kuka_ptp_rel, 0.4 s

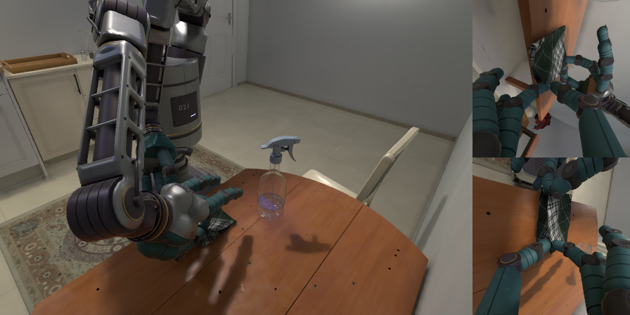R joints 19 77 -42 39 -132 -97 41, 729 -411 834, -21 63 -75, -3 76 65, 0, tips 0 -16 231, 37 124 233, 0 12 232, -37 124 232. L joints -50 85 2 108 -145 73 -2, 589 -401 837, 85 -36 -38, 43 6 90, 0, tips 0 12 233, 37 -124 232, 0 -15 237, -37 -124 233. Torso joints 120. Camera 1115 -720 1354, -56 64 -53, 74 67 2

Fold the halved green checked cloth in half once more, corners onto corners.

L: GRIP(0.2)
L: SET_thumb({thumb_x 0.0, thumb_y 1.5, thumb_z 0.5})
L: SET_middle({middle_x 0.0, middle_y -2.5, middle_z 1.0})
